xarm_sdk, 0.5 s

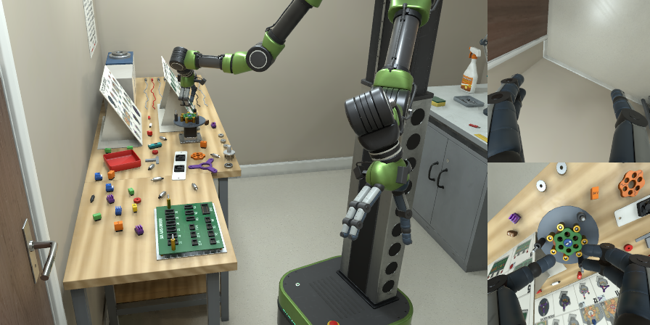R 437 -654 969, -3 -4 -100, 68 73 -4, 34, tips 0 -27 129, 12 25 131, -12 25 131. L 532 685 1137, 33 34 -88, -94 6 -33, 126, tips 0 75 145, 12 -74 147, -12 -74 147. Base. Camera 1101 1258 1654, -40 -81 -43, -90 44 1
right.set_servo_cartesian([437.1, -654.3, 969.1, -177.5, 0.3, 137.2])
right.set_gripper_position(232)
right.move_thumb(0.0, -26.5, 129.4)
right.move_index(11.5, 25.1, 130.7)
right.move_middle(-11.5, 24.9, 130.7)
left.set_servo_cartesian([532.0, 685.3, 1136.6, -159.2, 20.2, -86.4])
left.set_gripper_position(850)
left.move_thumb(0.0, 75.2, 145.4)
left.move_index(11.5, -74.1, 146.5)
left.move_middle(-11.5, -74.1, 146.5)
base.move(0.0, 0.0, 0.0)

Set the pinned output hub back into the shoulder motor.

right.set_servo_cartesian([420.8, -601.6, 974.0, -180.5, -0.7, 148.8])
right.set_gripper_position(142)
right.move_thumb(0.0, -17.7, 126.5)
right.move_index(11.5, 18.0, 129.1)
right.move_middle(-11.5, 17.8, 129.1)
left.set_servo_cartesian([532.1, 685.4, 1136.7, -159.2, 20.2, -86.4])
